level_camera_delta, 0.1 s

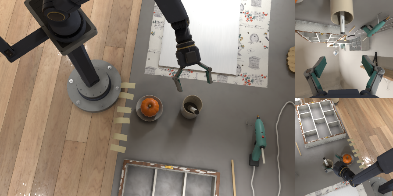R 162 1031 328, 25 44 -86, 96 0 28, 96. Camera 1255, 0 96 27, 100 0 0

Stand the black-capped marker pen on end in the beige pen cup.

R500497501500500500500
